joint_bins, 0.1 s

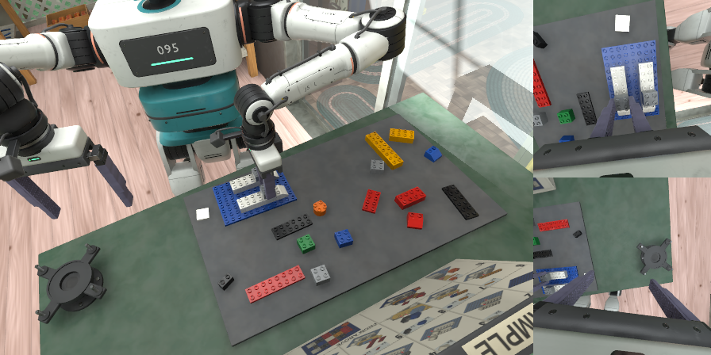R joints 121 29 -103 81 -64 97 -129, 494 -154 237, 0 0 -100, 0 -100 0, 128. L joints 101 46 -101 119 95 -83 -4, 386 174 58, 0 0 -100, -97 -23 0, 31. Torso joints 347. Base. Camera 896 176 718, -64 0 -77, 13 99 -10

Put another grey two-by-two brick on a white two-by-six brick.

128 128 128 128 128 128 128 255 127 128 127 128 127 129 128 42 128 128 128 128
